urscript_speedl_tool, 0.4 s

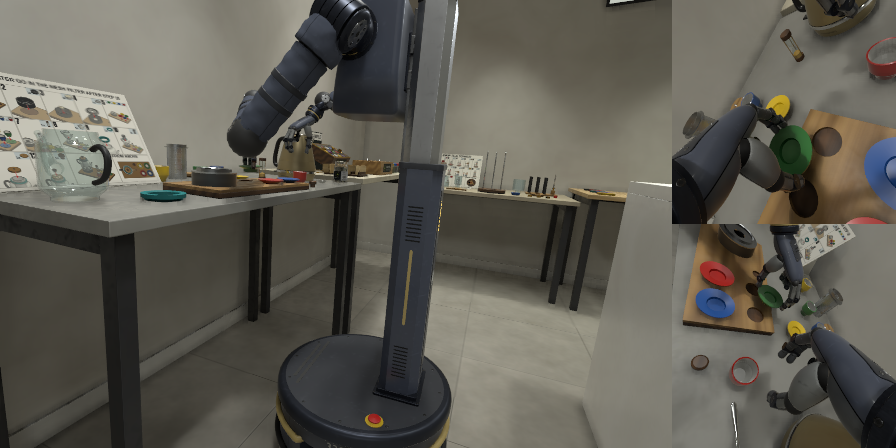R -145 -3 1464, 0 100 0, -87 0 -50, 51, tips 15 14 124, 24 79 125, 6 80 125, -10 40 66, -22 39 59. L -291 57 1288, -1 100 1, 43 1 -90, 73, tips 15 -4 125, 23 -92 126, 6 -91 125, -10 -43 56, -22 -41 51. Base. Camera 931, 1 19 98, 100 -7 0

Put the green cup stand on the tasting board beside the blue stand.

speedl(in_tool([0.000, 0.000, 0.000, 0.00, 0.00, 0.00]), a=5) # right
rq_move(120) # right
set_thumb([0.000, 0.000, 0.000]) # right
set_index([0.000, 0.000, 0.000]) # right
set_middle([0.000, 0.000, 0.000]) # right
set_ring([0.000, 0.000, 0.000]) # right
set_little([0.000, 0.000, 0.000]) # right
speedl(in_tool([0.114, -0.004, 0.024, 0.00, 0.00, 0.00]), a=5) # left
rq_move(99) # left
set_thumb([0.000, 0.000, 0.000]) # left
set_index([0.000, 0.000, 0.000]) # left
set_middle([0.000, 0.000, 0.000]) # left
set_ring([0.000, 0.000, 0.000]) # left
set_little([0.000, 0.000, 0.000]) # left
set_base([0.000, 0.000, 0.000])
